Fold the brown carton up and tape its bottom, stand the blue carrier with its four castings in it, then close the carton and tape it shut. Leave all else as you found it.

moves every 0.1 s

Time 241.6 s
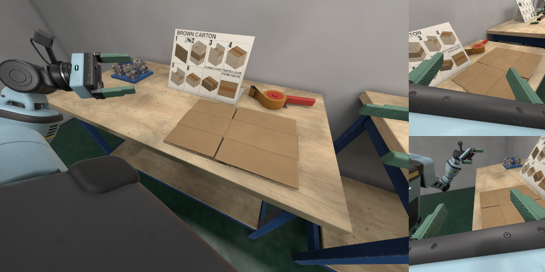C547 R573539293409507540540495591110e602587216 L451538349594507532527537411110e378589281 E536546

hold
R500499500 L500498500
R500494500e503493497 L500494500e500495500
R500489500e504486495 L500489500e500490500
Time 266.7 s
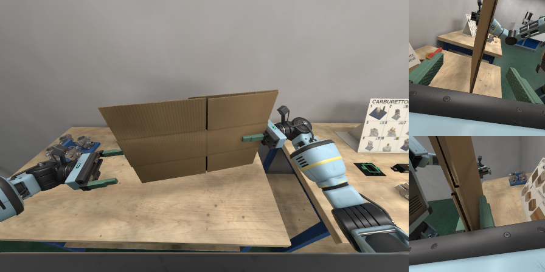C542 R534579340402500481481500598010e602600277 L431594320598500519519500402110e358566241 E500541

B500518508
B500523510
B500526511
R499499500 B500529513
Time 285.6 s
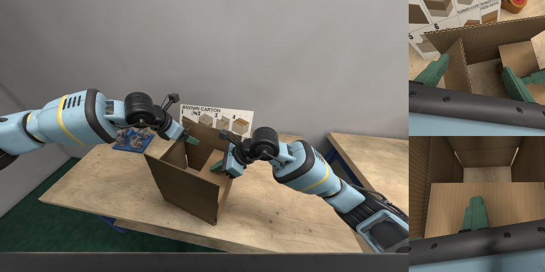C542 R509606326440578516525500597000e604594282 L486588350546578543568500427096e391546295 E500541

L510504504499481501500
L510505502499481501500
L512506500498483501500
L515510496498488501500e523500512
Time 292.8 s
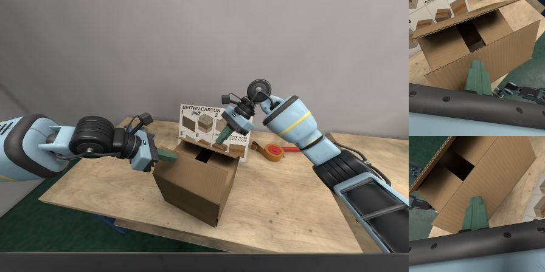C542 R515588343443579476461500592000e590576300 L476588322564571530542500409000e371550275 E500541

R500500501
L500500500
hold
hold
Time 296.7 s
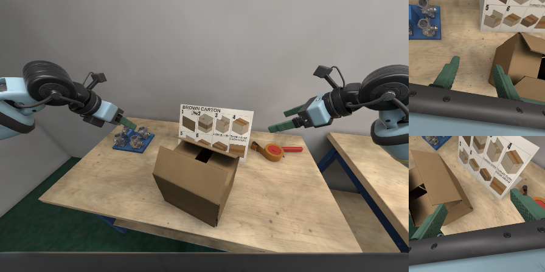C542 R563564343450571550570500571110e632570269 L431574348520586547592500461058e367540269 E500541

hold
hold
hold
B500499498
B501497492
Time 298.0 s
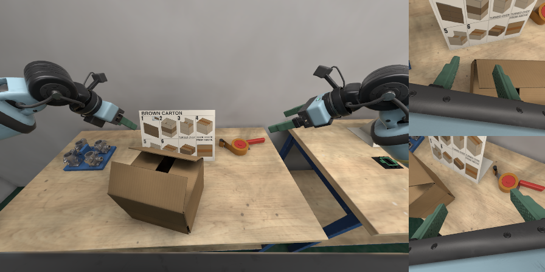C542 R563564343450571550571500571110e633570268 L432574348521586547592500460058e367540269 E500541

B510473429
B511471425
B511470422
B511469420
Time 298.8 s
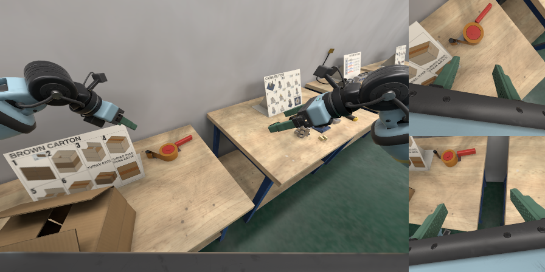C542 R563564343450571550570500571110e632570268 L432574348520586547592500460058e367540269 E500541

B511470424
B510472428
B510474432
B509476437
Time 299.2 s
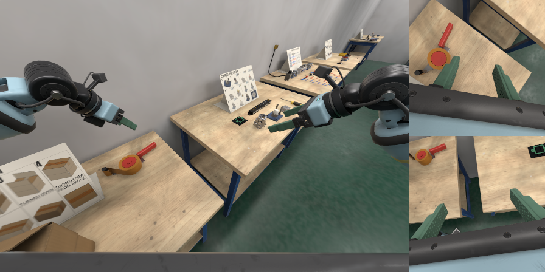C542 R563564343450571550570500571110e632570268 L432574348520586547592500460058e367540269 E500541

B508478443
B507481450
B507483457
B506486464
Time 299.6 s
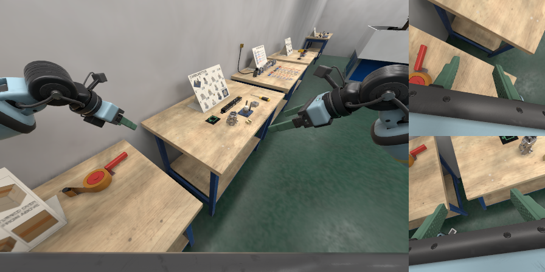C542 R563564343450571550570500571110e632570269 L432574348520586547592500461058e367540269 E500541

B504490472
B503493481
R499499499500500500500 B502496490
hold
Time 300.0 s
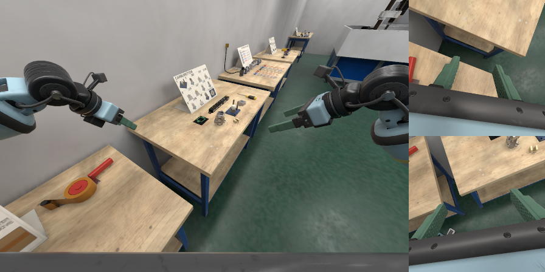C542 R563564343450571550570500571110e632570269 L432574348520586547592500461058e367540269 E500541

hold
R499500500
hold
hold
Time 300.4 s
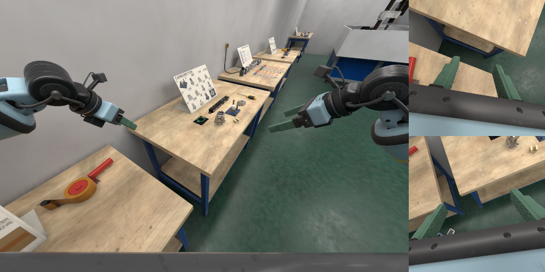C542 R563564343450571550570500571110e632570269 L432574348520586547592500461058e367540269 E500541

L482514501497502498500
L463527502495503496500
L454532502495503496500
L455530502496503496500
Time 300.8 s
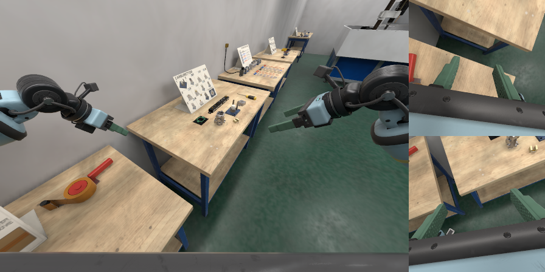C542 R563564343450571550570500571110e633570269 L419583348526587541590494457058e363545262 E500541

L456529502497503496500
L455529502498502496500
L455529503
L454530503501499498500
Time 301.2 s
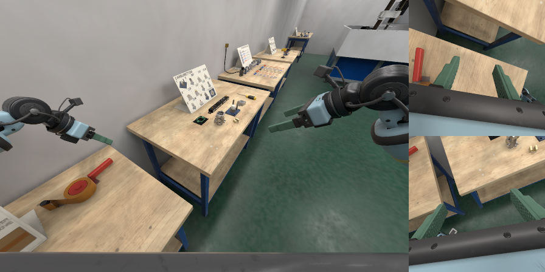C542 R563564343450571550570500571110e632570269 L400596349532587538588487455058e360549255 E500541

L455530503
L455531503502498500500
L457532504503498502500e499504498
L457534504503498504500
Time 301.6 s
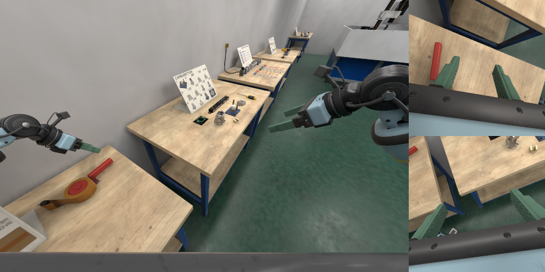C542 R563564343450571550570500571110e632570269 L380610351532586541589488456058e359552253 E500541

L458534504503497504500
L459536503503497505500
L460538503503497506500
L464537503503497506500
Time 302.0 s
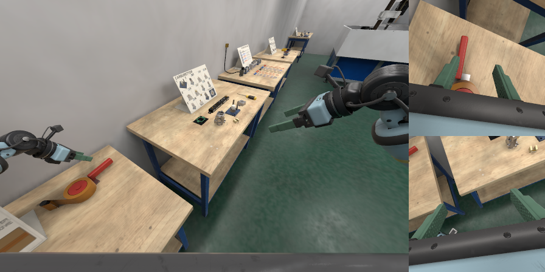C542 R563563343450571550570500571110e632570268 L362625352524586546591496460058e361556255 E500541

L478523502501498504500
L493508501500499502500
L500500500
hold
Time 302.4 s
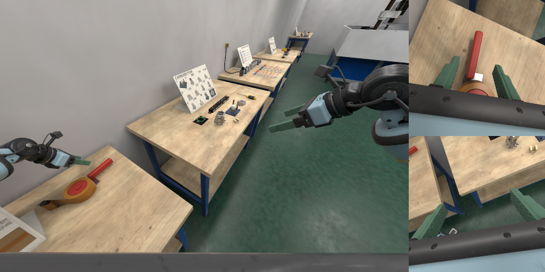C542 R563563343450571550570500571110e632570268 L356631352520586547592500461058e361558256 E500541

hold
hold
L499500500
hold
hold
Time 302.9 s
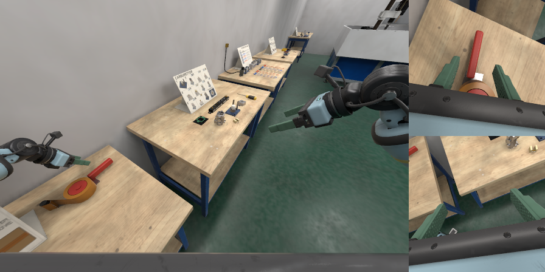C542 R563564343450571550570500571110e632570268 L356631352520586547592500461058e361558256 E500541

hold
L500514499
L499528498
L499533498
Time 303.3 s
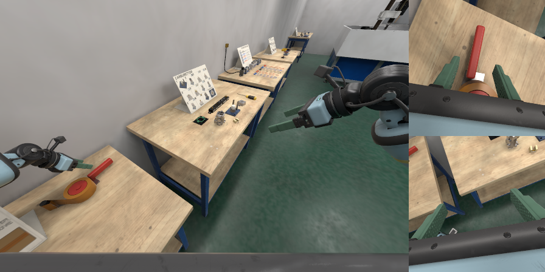C542 R563564343450571550570500571110e632570268 L356639352520586547592500461058e362561257 E500541

L499531499
L502532502
L502532504
L502530505
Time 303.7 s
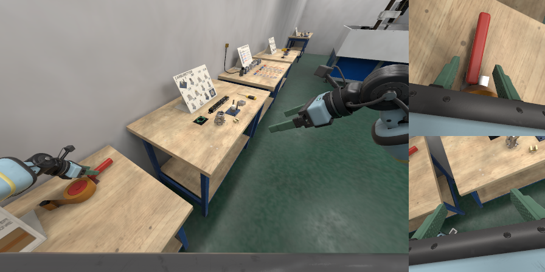C542 R563564343450571550570500571110e632570268 L356653353520586547592500461058e366568262 E500541

L502525505
L502518503
L500511500
L500505500
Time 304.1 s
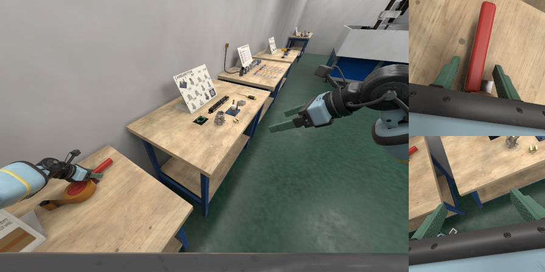C542 R563563343450571550570500571110e632570268 L356659354520586547592500461058e370574266 E500541

L500502500
hold
hold
L500500500500500500460
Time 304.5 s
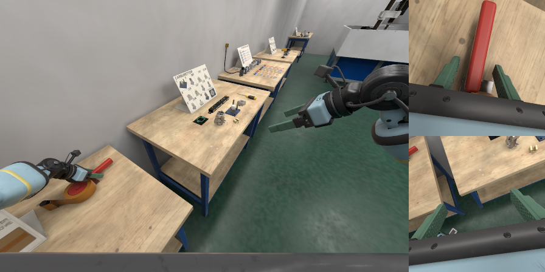C542 R563564343450571550570500571110e632570268 L357660354520586547592500461057e371575266 E500541

L500500500500500500460
L500500500500500500460
L500500500500500500464
hold
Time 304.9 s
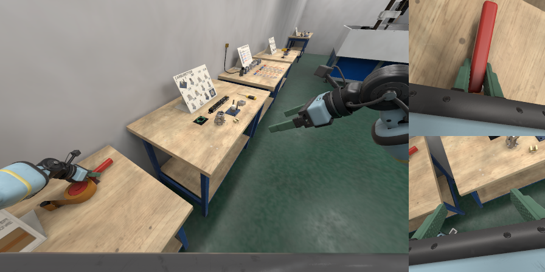C542 R563564343450571550570500571110e632570268 L357660354520586547592500461022e371575266 E500541

hold
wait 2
L500485500
L502469500
L508458500499501497500e487472490
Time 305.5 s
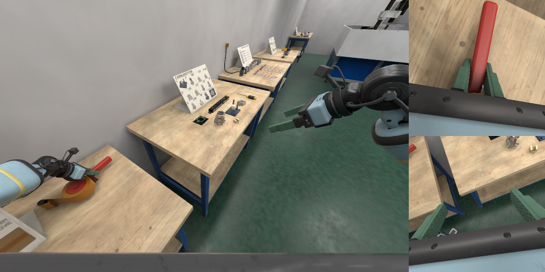C542 R563563343450571550570500571110e633570268 L357653354520585548592501461022e368570263 E500541

L518455498497503493500
L525455497497503492500
L530459496497503493500
L533459496497503494500
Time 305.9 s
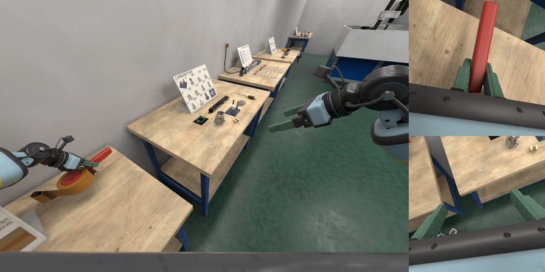C542 R563564343450571550570500571110e632570268 L367636353530584545590490458022e363561259 E500541

L534459496497504494500
L535460496496504494500
L536461496496504495500
L537462497496503497500
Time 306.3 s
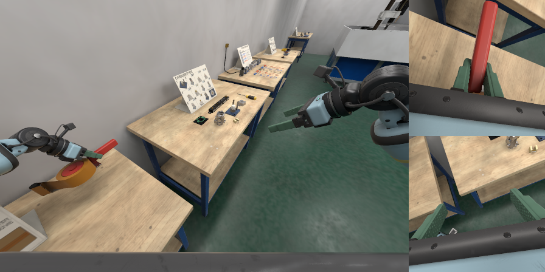C542 R563564343450571550570500571110e632570269 L382619351539583539587481454022e361555255 E500541

L537464496496503499500
L538465496497502500500
L538466496498501501500
L538467496498501503500
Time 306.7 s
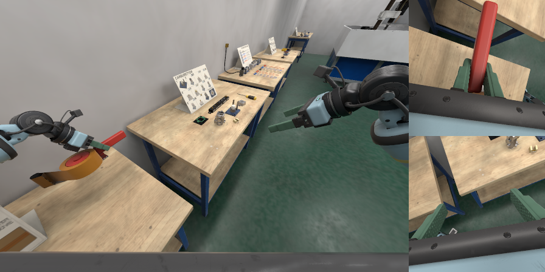C542 R563564343450571550570500571110e632570269 L399604350540585536586480453022e361551256 E500541

L538467496498501504500e504488511
L538467497500499505500e505487512
L538467497502497506500e505488512
L538467497503496506500e507488515
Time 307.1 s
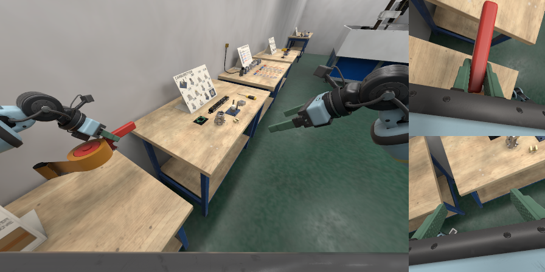C542 R563564343450571550570500571110e632570269 L415590349533587538588487454022e362546260 E500541

L536467497504496506500e508488516
L535464498505495506500e510486518
L533468498505495505500e512486519
L520479499503497503500
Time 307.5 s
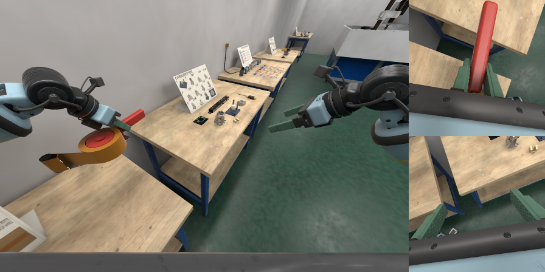C542 R563564343450571550570500571110e632570269 L430576348521586547592499460022e366541268 E500541

L507492499
hold
L499500499499500500500
hold
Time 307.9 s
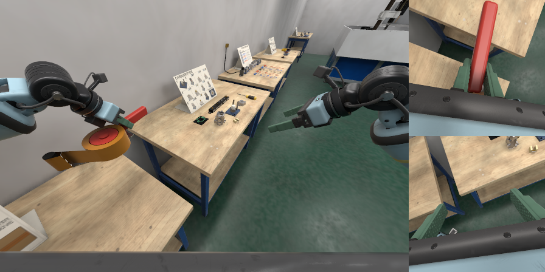C542 R563564343450571550570500571110e633570269 L432574348520585548592500461022e367540269 E500541

hold
B499501504
B498504512
B497507520
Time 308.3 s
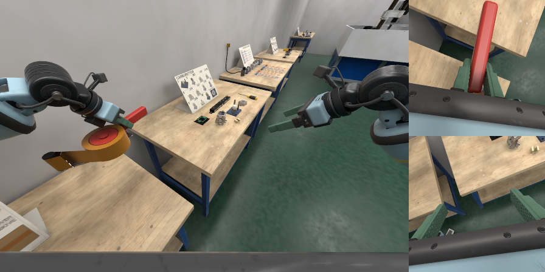C542 R563564344450571550570500571110e632570268 L432574348520586548592500461022e367540269 E500541

L498499499 B496509528
B495511536
B493513544
B492515550
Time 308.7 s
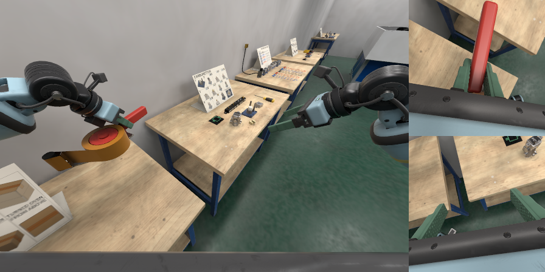C542 R563564343450571550570500571110e632570268 L432574348520586548592500461022e367540269 E500541

B491517556
B490519562
B489521567
B488522572
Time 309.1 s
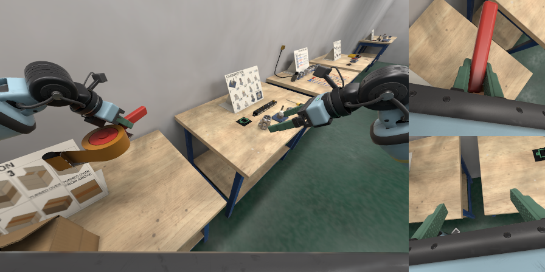C542 R563564344450571550570500571110e632570268 L432574348520585548592500461022e367540269 E500541

B488523576
B487523578
B487524580
B486525581
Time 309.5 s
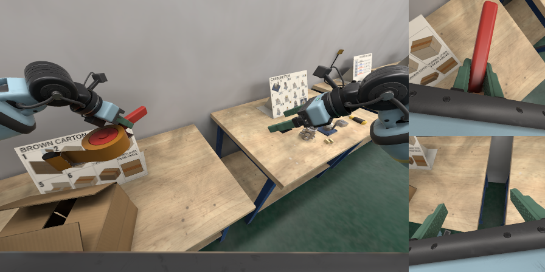C542 R563564344450571550570500571110e632570268 L432574348520585548592500461022e367540269 E500541

B486525582
B486524582
B487524580
B487523578
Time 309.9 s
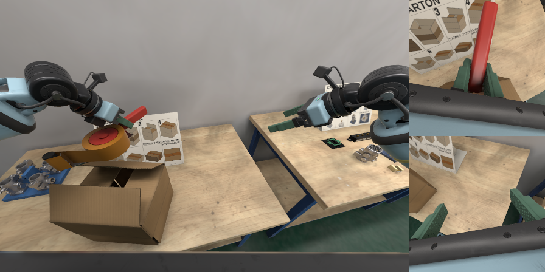C542 R563564344450571550570500571110e632570269 L432574348520585548592500461022e367540269 E500541

L501499499498500501500 B488522575
B489522571
B489521566
B490519561
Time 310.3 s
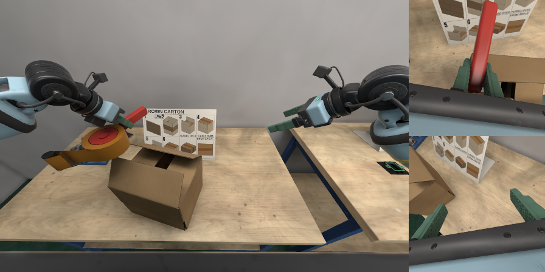C542 R563564344450571550570500571110e632570269 L432574348520586547592500461022e368540269 E500541

B491516556
B492515550
B493513542
B495511534
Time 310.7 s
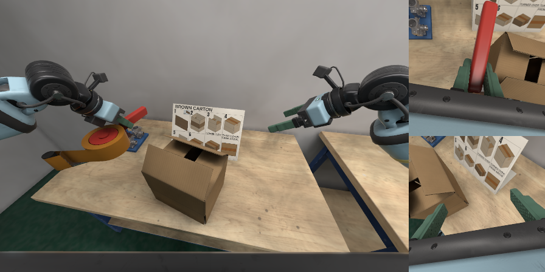C542 R563564344450571550570500571110e632570269 L432574348520586547592500461022e368540269 E500541

B496508527
B497506519
B499503511
hold
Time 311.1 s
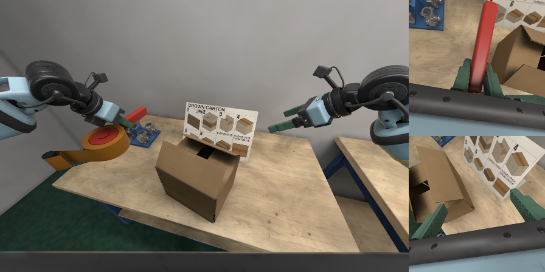C542 R563564344450571550570500571110e633570269 L432574348520586547592500461022e368540270 E500541

hold
hold
hold
hold
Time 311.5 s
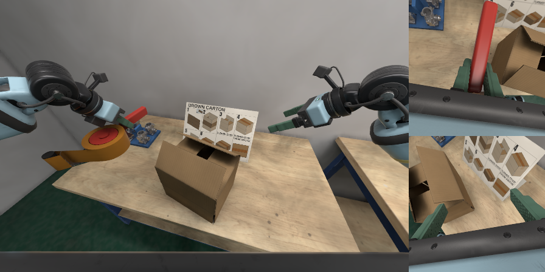C542 R563564344450571550570500571110e632570269 L432574348520586547592500461022e367540269 E500541

Re502496499
Re507487495
R500500500e510479492
R500500499e511477491
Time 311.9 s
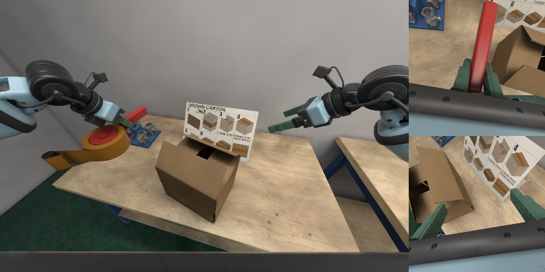C542 R563564344450571550571500571110e635565267 L432574348520586547592500461022e367540269 E500541

Re509478492
R500501499e508480493
Re506480493
Re505482494
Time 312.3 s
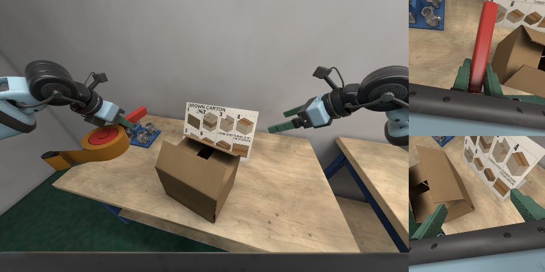C542 R563564343450571550571499571110e638556263 L432574348520586547592500461022e368540269 E500541

Re504482495
R500502499499500500500e503484496
Re503484495
Re502484495
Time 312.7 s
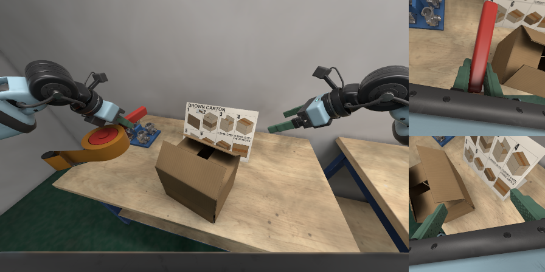C542 R563564343450571550571499571110e640548261 L432574348520586547592500461022e368540269 E500541

Re502486496
Re501486497
Re501487497
R500499500e501486496
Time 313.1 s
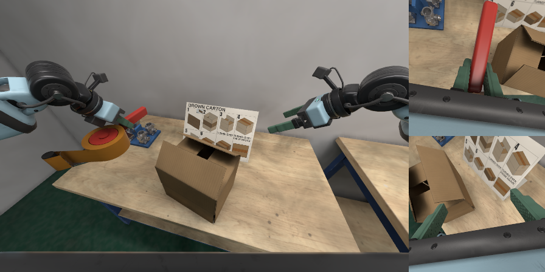C542 R563564343450571550571499571110e640542260 L432574348520586547592500461022e368540269 E500541

Re500486497
Re500487497
R500499499e500486496
Re499486497
